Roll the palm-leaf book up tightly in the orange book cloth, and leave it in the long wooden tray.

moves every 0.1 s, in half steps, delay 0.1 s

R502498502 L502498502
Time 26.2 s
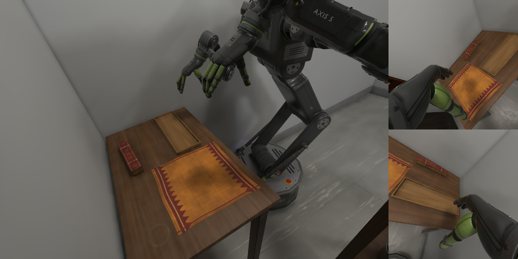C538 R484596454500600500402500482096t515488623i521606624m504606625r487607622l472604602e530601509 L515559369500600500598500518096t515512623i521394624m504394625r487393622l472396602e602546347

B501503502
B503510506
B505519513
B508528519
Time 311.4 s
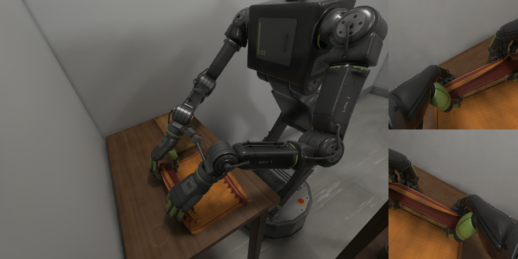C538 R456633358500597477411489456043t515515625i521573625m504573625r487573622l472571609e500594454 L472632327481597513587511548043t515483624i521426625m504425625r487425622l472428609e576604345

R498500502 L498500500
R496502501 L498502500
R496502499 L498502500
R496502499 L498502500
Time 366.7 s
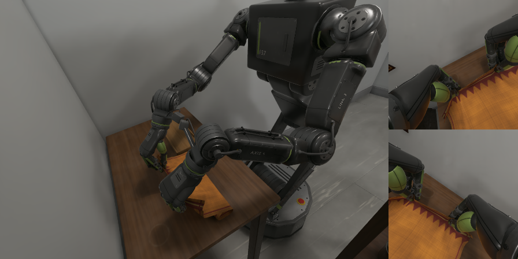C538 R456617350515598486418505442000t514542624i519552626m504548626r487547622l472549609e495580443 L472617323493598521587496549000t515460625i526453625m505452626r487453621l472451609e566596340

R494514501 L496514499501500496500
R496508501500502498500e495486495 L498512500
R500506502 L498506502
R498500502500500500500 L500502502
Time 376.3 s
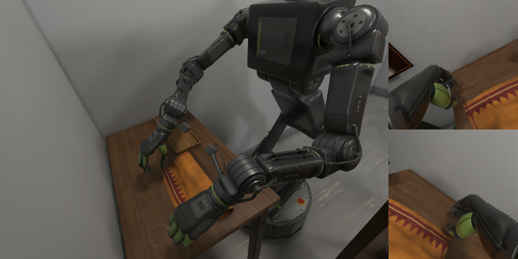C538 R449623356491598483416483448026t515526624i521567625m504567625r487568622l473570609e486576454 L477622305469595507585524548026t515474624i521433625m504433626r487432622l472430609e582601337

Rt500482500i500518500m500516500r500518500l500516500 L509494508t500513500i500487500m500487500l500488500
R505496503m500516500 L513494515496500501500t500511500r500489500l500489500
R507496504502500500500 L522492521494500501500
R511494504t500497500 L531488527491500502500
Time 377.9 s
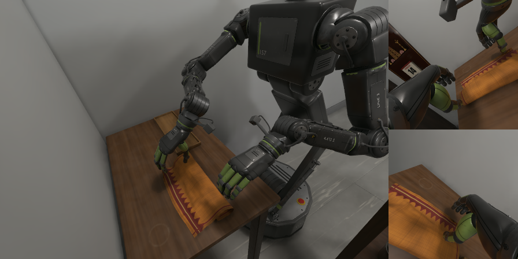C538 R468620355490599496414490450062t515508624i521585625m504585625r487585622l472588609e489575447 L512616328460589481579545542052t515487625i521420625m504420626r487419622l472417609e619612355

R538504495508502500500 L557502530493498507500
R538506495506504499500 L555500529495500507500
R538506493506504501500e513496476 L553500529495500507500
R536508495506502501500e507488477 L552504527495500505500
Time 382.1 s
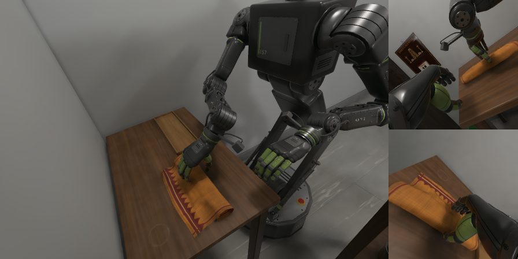C538 R485631352490599507412495453062t515508624i521585625m504586625r487585622l472588609e510591437 L539619339449582473572557539052t515487625i521420625m504420626r487419622l472417609e654600381

R500508502e494496499
R502508500
R500508502e494494499
R502508502
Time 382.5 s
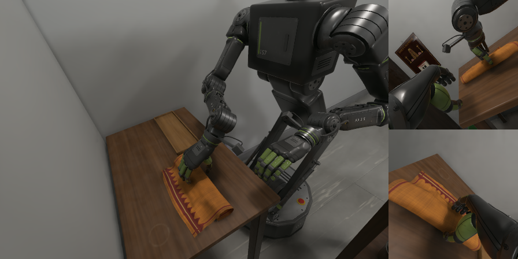C538 R485633351490599507412495453062t515508624i521585625m504586625r487585622l472588609e508590437 L539619339449582473572557539052t515487625i521420625m504420626r487419622l472417609e654600381

R500504502e490492500
hold
R500498502
hold
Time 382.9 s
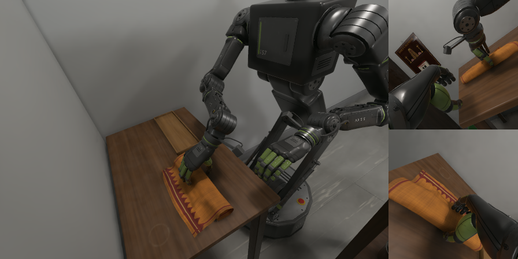C538 R485634351490599507412495453062t515508624i521585625m504586625r487585622l472588609e507589437 L539619339449582473572557539052t515487625i521420625m504420626r487419622l472417609e654600381

hold
R500498502498500498500t500505500i500496500m500496500r500497500l500496500e491494502
R499500504497500495500t500502500m500495500r500494500l500494500
R499498504495500495500t500508500m500498500l500494500e486492507
R499498504495500493500t500505500i500496500m500496500r500496500
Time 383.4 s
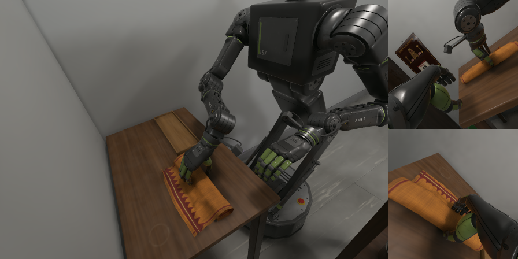C538 R485635352493600506412496453056t515511624i521582625m504582625r487582622l472583609e506588438 L539619339449582473572557539052t515487625i521420625m504420626r487419622l472417609e654600381

R500498502495500493500t500505500i500495500m500495500r500495500l500495500e487492506
Rt500504500i500495500r500495500
R500498502498500498500i500495500m500495500l500496500
Rt500504500
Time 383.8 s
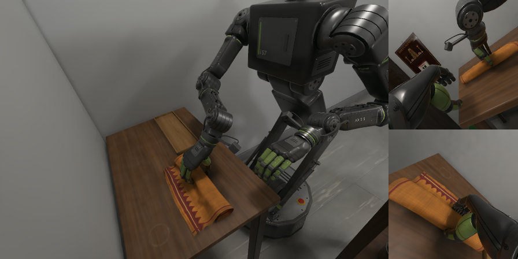C538 R485635352496600503412498453047t515515624i521577625m504577625r487576622l472578609e503587439 L539619339449582473572557539052t515487625i521420625m504420626r487419622l472417609e654600381

Rt500502500i500499500m500499500r500495500l500496500
Rt501512498i500495499m500497499r500495500l500496500
Rt501521496i500490498m500495498l500496500
Rt502525495i500488498m500494498r500495499
hold
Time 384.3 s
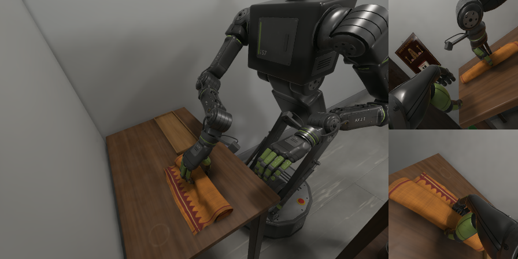C538 R485635352497600503412499453045t515515624i521575625m504575625r487575622l472573609e503587439 L539619339449582473572557539052t515487625i521420625m504420626r487419622l472417609e654600381

Rt501523496
Rt501520496i500489498m501494499r501496499l500499500
hold
Rt500518497i500490498m500495499
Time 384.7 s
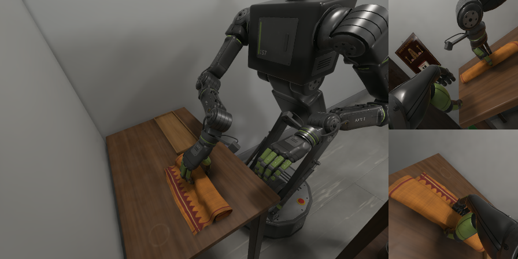C538 R485635352497600503412499453045t516516624i521576626m504576625r487575622l472572609e503587439 L539619339449582473572557539052t515487625i521420625m504420626r487419622l472417609e654600381

Ri500489498r500497499
hold
hold
hold
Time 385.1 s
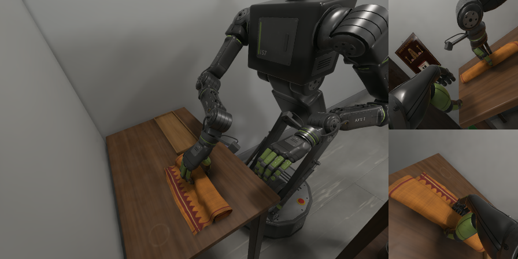C538 R485635352497600503412499453045t516516624i521576625m504575625r487574622l472572609e503587439 L539619339449582473572557539052t515487625i521420625m504420626r487419622l472417609e654600381

R498498502r500498500
hold
hold
hold
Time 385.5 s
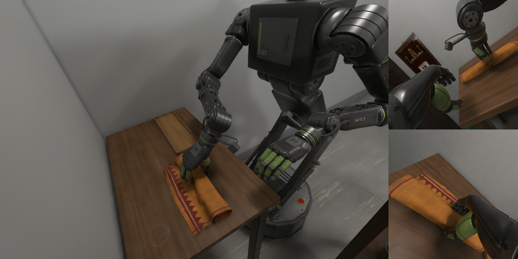C538 R485635352497600503412499453045t515516624i521576625m504575625r487575622l472572609e503587439 L539619339449582473572557539052t515487625i521420625m504420626r487419622l472417609e654600381

Rt501518497i500490498
hold
Rt501517497
Rt501518497r500497499
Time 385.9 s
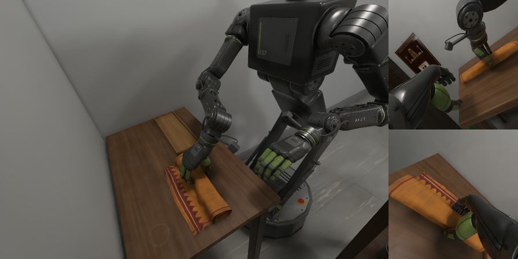C538 R485635352497600503412499453045t516516624i521576625m504575625r487575622l472572609e503587439 L539619339449582473572557539052t515487625i521420625m504420626r487419622l472417609e654600381

Rt501519497i499489499
Rm500494499
hold
Rt500516497i500490498m501495499r500498500
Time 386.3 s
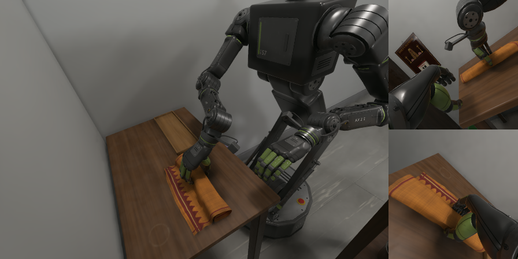C538 R485635352497600503412499453044t516517624i521576626m504575625r487574621l472571609e503587439 L539619339449582473572557539052t515487625i521420625m504420626r487419622l472417609e654600381

Rt500513498i500491498m501496499r500499500l500499500
Rt500511498i500492498
Rt500514498i500491499
Rt500517498i500490499m500495499r500498500
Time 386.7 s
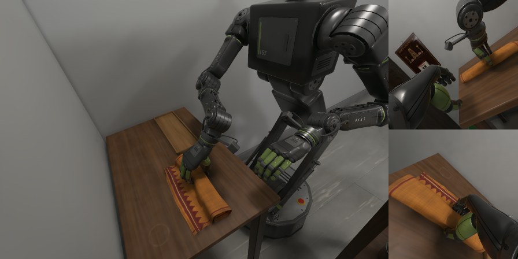C538 R485635352497600503412499453045t516516624i521576625m504575625r487574622l472571609e503587439 L539619339449582473572557539052t515487625i521420625m504420626r487419622l472417609e654600381

Rt501520497i500489499m500494499
Rt501519497
Rt500514498i500491499m500495499
Rt500511499i500493499m500496499
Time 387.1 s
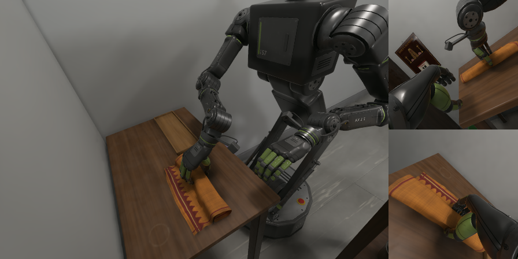C538 R485635352497600503412499453044t516516625i521576626m504575626r487574622l472571609e503587439 L539619339449582473572557539052t515487625i521420625m504420626r487419622l472417609e654600381

Rt500507499i500495499m500497499r500499500
hold
Ri500495499
Rt500510499i500494499m500497499r500498500
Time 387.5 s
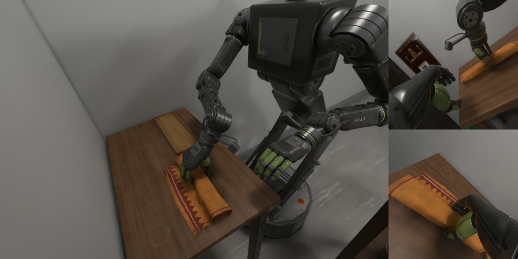C538 R485635352497600503412499453045t516516625i521576626m504575625r487574622l472571609e503587439 L539619339449582473572557539052t515487625i521420625m504420626r487419622l472417609e654600381

Rt500513498i500492499m500496499
Rt500515498i500491499
Rr501497499
hold
Rt500512498i500493498r500498499
Rt500510499i500494499m500497500r500499500
Rt500509499i500495499
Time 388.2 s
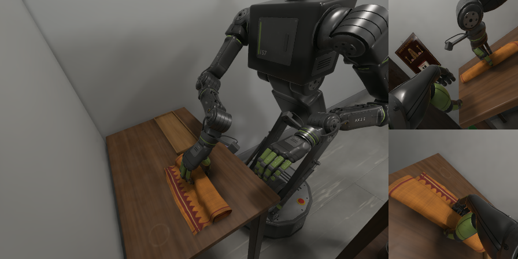C538 R485635352497600503412499453044t516515624i521575626m504574625r487573622l472571609e503587439 L539619339449582473572557539052t515487625i521420625m504420626r487419622l472417609e654600381

Rt500513498i500493499m500497499
Rt500514498m500496499r500498500
hold
Rt500513498
Re494492499
R502496500
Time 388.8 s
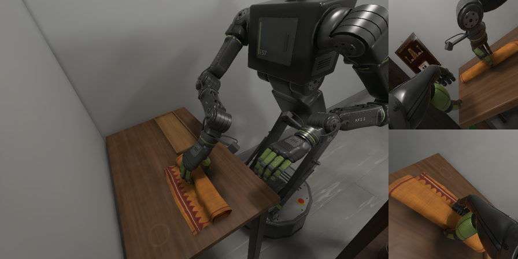C538 R485635351497600503412499453044t515515624i521575626m504574626r487574622l472571609e503587439 L539619339449582473572557539052t515487625i521420625m504420626r487419622l472417609e654600381

R500492502e490488498
R502490502
R500482502e486482497
R500476500
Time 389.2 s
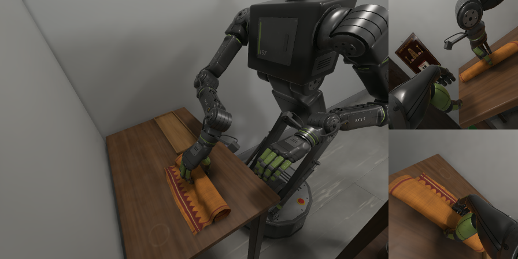C538 R485634351497600503412499453044t516515624i521575626m504574626r487574622l472571609e501585439 L539619339449582473572557539052t515487625i521420625m504420626r487419622l472417609e654600381

R500472502e482474496
R500468502500498500500e478466498
R497462504e476464497
R499458504e474460497
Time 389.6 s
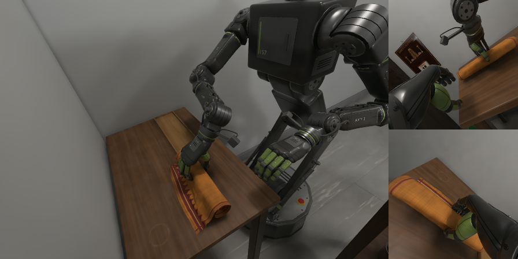C538 R484628351497600503412498452044t516515624i521575626m504574626r487574622l472571609e497579439 L539619339449582473572557539052t515487625i521420625m504420626r487419622l472417609e654600381

R500458508e473460503
R501458516500498502500
R499462526e478480520
R500464533498498502500
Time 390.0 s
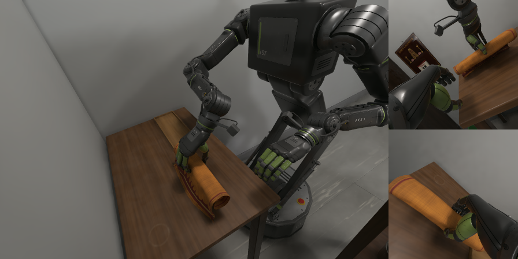C538 R484619353496600503413497451044t516515624i521575626m504574626r487574622l472571609e491572440 L539619339449582473572557539052t515487625i521420625m504420626r487419622l472417609e654600381

R498470538
R498480540
R500486543
R499490545500498500500
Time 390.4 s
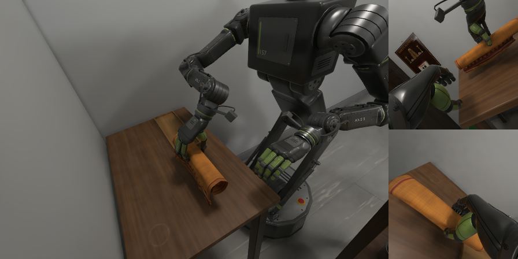C538 R484614361495600501413496451044t516515624i521575626m504574626r487574622l472571609e487570447 L539619339449582473572557539052t515487625i521420625m504420626r487419622l472417609e654600381

R499492545
R500492543e485496534
R500494543
R499496547
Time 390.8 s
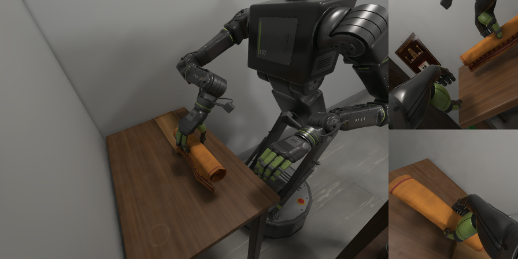C538 R484613371495600501413496450044t515515624i521575626m504574626r487574622l472571609e483570455 L539619339449582473572557539052t515487625i521420625m504420626r487419622l472417609e654600381

R499496547
R497494544
R498494540
R499496536
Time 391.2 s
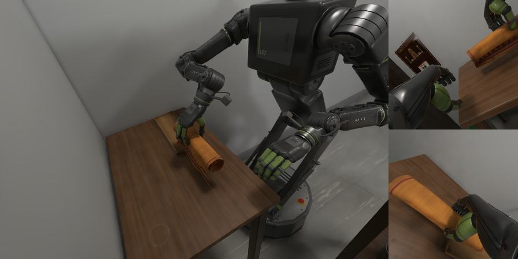C538 R483613380495600501413496450044t515515624i521575626m504574626r487574622l472571609e481571464 L539619339449582473572557539052t515487625i521420625m504420626r487419622l472417609e654600380

R500498533
R501498527e493494523
R502498523
R501496516
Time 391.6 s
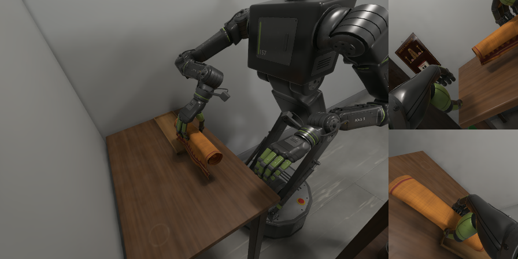C538 R483613387495600501413496450044t515515624i521575626m504574626r487574622l472571609e480571470 L539619339449582473572557539052t515487625i521420625m504420626r487419622l472417609e654600380

R500498512
R501496506
hold
hold
hold
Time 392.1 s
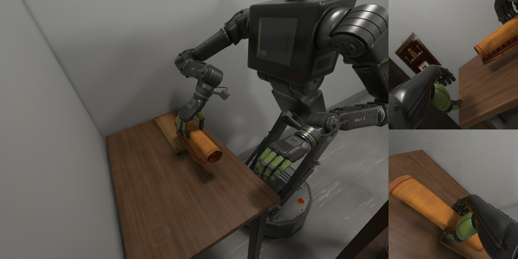C538 R483613389495600502413496450044t515515624i521575626m504574626r487574622l472571609e479570473 L539619339449582473572557539052t515487625i521420625m504420626r487419622l472417609e654600380

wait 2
Rt500514498r500497499
Rt501517498i500491499m500495499
Rt501518497i500490498
hold
Rt500518497
